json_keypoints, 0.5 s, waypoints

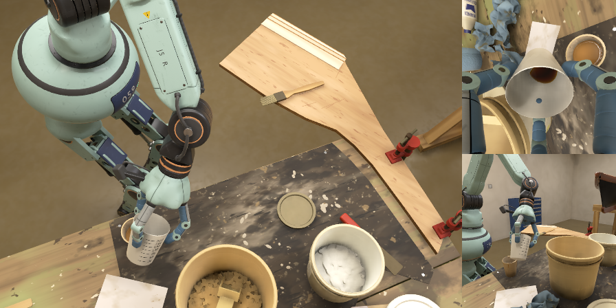R 341 -396 952, -11 -62 -78, 13 77 -63, 62, tips 0 -38 146, 34 20 146, -33 19 146. Camera 586 -635 1832, -16 46 -87, 92 39 3
{"arm": {"points": [354.4, -321.7, 1045.7, 336.1, -427.2, 977.9, 346.9, -364.5, 926.7], "thumb": [0.0, -38.4, 146.4], "index": [34.5, 19.8, 146.4], "middle": [-33.1, 19.2, 146.1]}}

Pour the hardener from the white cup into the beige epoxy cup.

{"arm": {"points": [329.7, -322.0, 1011.5, 309.8, -437.6, 969.6, 316.4, -399.6, 914.9], "thumb": [0.0, -32.5, 145.0], "index": [25.9, 15.3, 144.4], "middle": [-25.6, 14.1, 144.7]}}
